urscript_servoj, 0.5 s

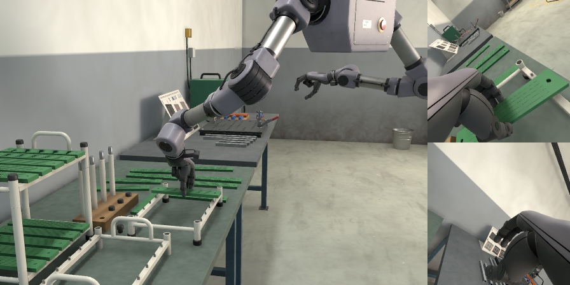R joints -36 26 136 9 -22 9, 394 -282 350, 62 11 -78, 74 24 63, 43, tips 15 18 124, 23 76 125, 5 76 125, -11 40 66, -27 38 59. L joints -22 48 88 90 -52 -80, 287 462 86, 1 -1 -100, -56 83 -1, 36, tips 16 -18 125, 22 -69 125, 5 -69 125, -12 -43 55, -28 -40 50. Torso joints 679. Base. Camera -844 1331 556, 73 -64 -21, -66 -75 0
servoj([-0.6204, 0.4604, 2.3788, 0.1557, -0.3799, 0.1542]) # right
rq_move(141) # right
set_thumb([0.015, 0.018, 0.124]) # right
set_index([0.023, 0.076, 0.125]) # right
set_middle([0.005, 0.076, 0.125]) # right
set_ring([-0.011, 0.040, 0.066]) # right
set_little([-0.027, 0.038, 0.059]) # right
servoj([-0.3871, 0.8463, 1.5347, 1.5733, -0.9020, -1.3885]) # left
rq_move(159) # left
set_thumb([0.016, -0.018, 0.125]) # left
set_index([0.022, -0.069, 0.125]) # left
set_middle([0.005, -0.069, 0.125]) # left
set_ring([-0.012, -0.043, 0.055]) # left
set_little([-0.028, -0.040, 0.050]) # left
set_torso([0.679])
set_base([0.000, 0.000, 0.0000])

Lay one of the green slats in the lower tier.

servoj([-0.6195, 0.4565, 2.3796, 0.1547, -0.3823, 0.1506]) # right
rq_move(140) # right
set_index([0.023, 0.077, 0.125]) # right
set_middle([0.005, 0.076, 0.126]) # right
set_little([-0.027, 0.037, 0.060]) # right
servoj([-0.4471, 1.0008, 1.2066, 2.0068, -0.9477, -1.8131]) # left
rq_move(199) # left
set_thumb([0.018, -0.045, 0.118]) # left
set_index([0.021, -0.055, 0.122]) # left
set_middle([0.005, -0.056, 0.120]) # left
set_ring([-0.012, -0.043, 0.056]) # left
set_little([-0.027, -0.040, 0.051]) # left
set_base([0.000, 0.000, 0.0003])
